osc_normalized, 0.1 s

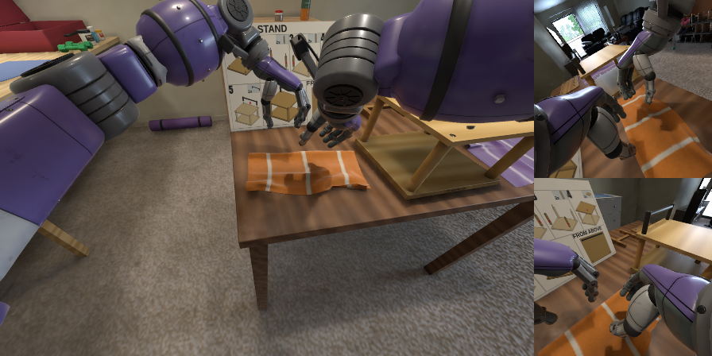R 603 38 104, 21 41 -89, 77 -63 -11, 49, tips 15 15 124, 21 79 125, 4 79 125, -13 80 122. L 636 118 111, -16 -9 -98, -26 96 -4, 50, tips 15 -14 125, 21 -79 126, 4 -79 125, -13 -80 122. Base. Head 18 45. Camera 220 25 345, 67 22 -71, 31 -95 0

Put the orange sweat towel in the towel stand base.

[-0.020, -0.010, -0.020, -0.066, 0.032, -0.061, -0.03, 0.000, 0.000, 0.000, 0.000, 0.000, 0.000, 0.000, 0.000, 0.000, 0.000, 0.000, 0.000, 0.000, -0.042, -0.019, 0.000, 0.005, -0.022, -0.05, 0.000, 0.000, 0.000, 0.000, 0.000, 0.000, 0.000, 0.000, 0.000, 0.000, 0.000, 0.000, 0.000, 0.000, 0.000, 0.000, 0.000]
